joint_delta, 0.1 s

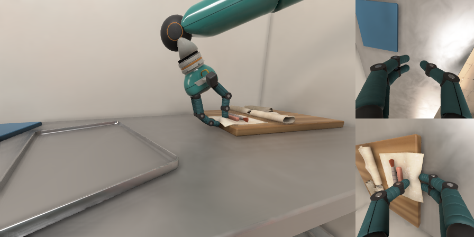R joints 127 59 -102 100 93 -99 -22, 512 -255 879, -3 -52 -86, 6 85 -52, 19, tips 0 -19 146, 12 17 147, -12 17 147. L joints 121 107 -78 120 104 -88 44, 442 367 982, 17 1 -99, -98 -6 -17, 21, tips 0 20 145, 12 -19 146, -12 -19 146. Torso joints 380. Base. Head -18 12. Camera 183 -29 957, 93 -30 -21, -31 -95 0

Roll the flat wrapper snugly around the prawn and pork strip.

R500506505502505503496499t500501500i500500500m500500500 L500500500500500500500501t500500500i500500500m500500500 B500500500
